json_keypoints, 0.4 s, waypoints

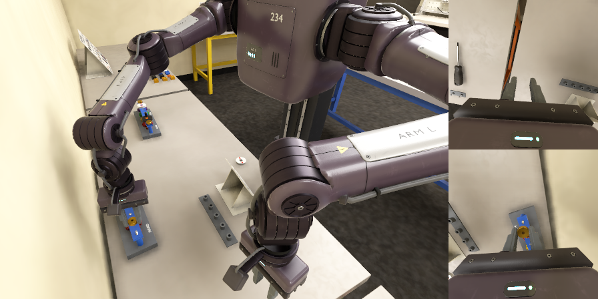R 565 -22 130, 0 0 -100, 94 -35 0, 23. L 430 344 211, 0 0 -100, 0 -100 0, 28. Base. Camera 630 475 699, -49 -63 -60, -79 61 0
{"right": {"points": [564.8, -22.1, 250.1, 544.5, -14.6, 130.1, 585.0, -29.8, 130.1]}, "left": {"points": [429.3, 344.1, 330.7, 429.6, 320.0, 210.8, 429.8, 367.9, 210.7]}, "base": [0.0, 0.0, 0.000]}

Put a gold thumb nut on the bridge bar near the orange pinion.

{"right": {"points": [566.2, -20.6, 250.3, 556.9, -17.0, 130.3, 576.0, -24.1, 130.3]}, "left": {"points": [429.5, 343.9, 330.7, 429.8, 319.9, 210.7, 430.0, 367.8, 210.7]}, "base": [0.0, -0.1, 0.000]}
